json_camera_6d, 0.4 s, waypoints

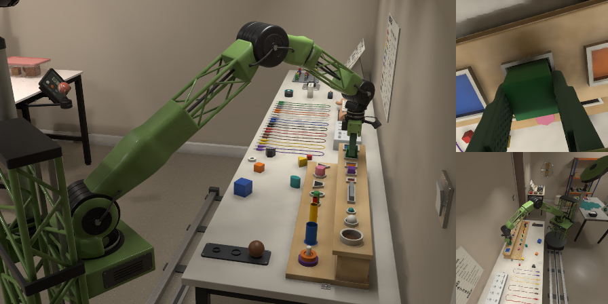R 463 5 1806, 1 92 38, -23 37 -90, 39. Base. Camera 826, 0 -92 -38
{"arm": {"position": [0.463, 0.005, 1.806], "rotation": [0.972, 0.084, -0.218, -0.233, 0.374, -0.898], "gripper": 0.039}, "base": [0.000, 0.000, 0.000]}

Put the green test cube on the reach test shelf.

{"arm": {"position": [0.463, 0.005, 1.806], "rotation": [0.972, 0.084, -0.218, -0.233, 0.374, -0.898], "gripper": 0.049}, "base": [0.000, 0.000, 0.000]}
